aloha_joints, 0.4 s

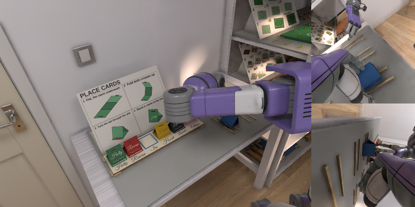R joints 95 48 -100 117 50 -9 -60, 462 18 870, 75 44 -50, -53 85 -5, 0, tips 22 44 80, 17 46 124, 6 44 74, -10 40 66. L joints 100 86 -90 132 88 -49 -20, 352 233 885, -5 10 -99, -45 89 11, 70, tips 15 -4 124, 21 -89 126, 4 -89 126, -13 -90 122. Torso joints 411. Base. Camera -381 595 1531, 81 -4 -58, -11 -99 -9
[1.744, 1.497, -1.569, 2.303, 1.531, -0.848, -0.354, 0.73, 0.015, -0.004, 0.124, 0.021, -0.089, 0.126, 0.004, -0.089, 0.126, -0.013, -0.090, 0.122, 1.656, 0.844, -1.753, 2.044, 0.873, -0.151, -1.039, 0.00, 0.022, 0.044, 0.080, 0.017, 0.046, 0.124, 0.006, 0.044, 0.074, -0.010, 0.040, 0.066, 0.411, 0.000, 0.000, 0.000]

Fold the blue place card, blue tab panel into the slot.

[1.747, 1.482, -1.565, 2.307, 1.506, -0.865, -0.324, 0.73, 0.015, -0.004, 0.124, 0.021, -0.089, 0.126, 0.004, -0.089, 0.126, -0.013, -0.090, 0.122, 1.658, 0.843, -1.755, 2.043, 0.874, -0.150, -1.040, 0.00, 0.022, 0.044, 0.081, 0.017, 0.048, 0.125, 0.006, 0.044, 0.075, -0.010, 0.040, 0.066, 0.411, 0.000, 0.000, 0.000]
